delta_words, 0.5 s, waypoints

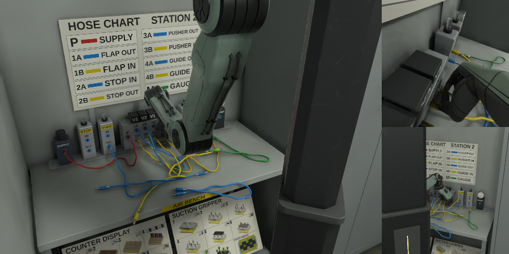R -109 697 1233, -36 92 17, 88 27 40, 0, tips 22 42 128, 25 67 131, 8 54 75, -14 52 67. Base. Camera 733, 0 46 89, 100 0 0

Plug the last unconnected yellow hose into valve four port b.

R left 11 up 3 away 16 tipnear 1 cw 1 open 1t504522487i505479486m500501499r500501499 B500500500
